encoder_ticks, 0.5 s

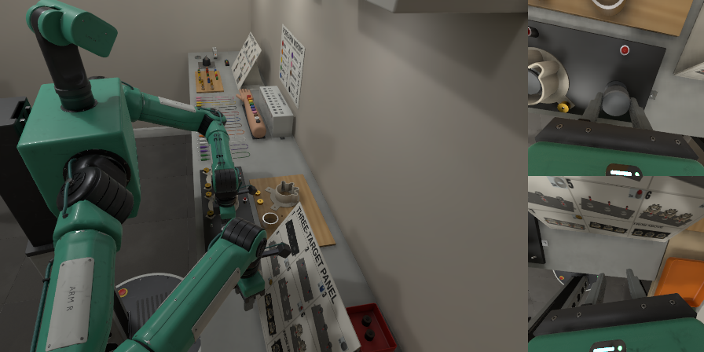R joints 119 98 -122 138 -95 91 -148, 336 -425 198, 0 0 -100, 15 -99 0, 38. L joints 64 11 -92 110 63 -92 90, 388 -66 53, 0 0 -100, -15 -99 0, 49. Torso joints 687. Base. Camera 215 -825 900, 29 73 -62, 94 -34 3
3407,3166,655,3614,966,3082,365,38,2773,2169,999,3295,2767,999,3074,49,687,0,0,2048

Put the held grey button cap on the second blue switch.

3407,3166,655,3614,966,3082,365,38,2769,2170,995,3294,2762,1002,3073,39,687,0,0,2048
